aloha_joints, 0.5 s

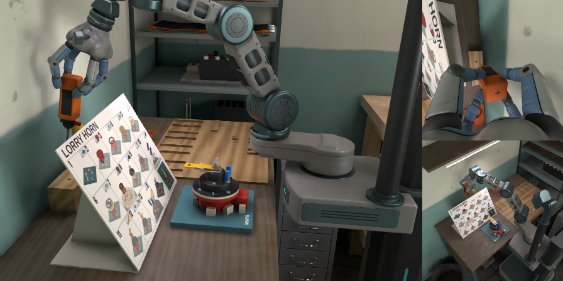R joints 7 -36 24 56 29 73 44, 712 170 321, 45 9 -89, 65 -71 26, 49, tips 0 -33 156, 34 0 157, 0 34 157, -35 0 157. Torso joints 581. Base. Camera 260 1147 582, 11 -93 -36, -99 -12 2
[0.120, -0.633, 0.415, 0.972, 0.502, 1.268, 0.772, 0.30, 0.000, -0.033, 0.156, 0.034, 0.000, 0.157, 0.000, 0.034, 0.157, -0.035, 0.000, 0.157, 0.581, 0.000, 0.000, 0.000]

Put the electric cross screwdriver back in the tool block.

[-0.331, -0.002, 0.625, 0.734, 0.506, 1.438, 0.618, 0.21, 0.000, -0.003, 0.141, -0.012, 0.000, 0.128, 0.000, -0.012, 0.128, 0.011, 0.000, 0.128, 0.581, 0.000, 0.000, 0.000]
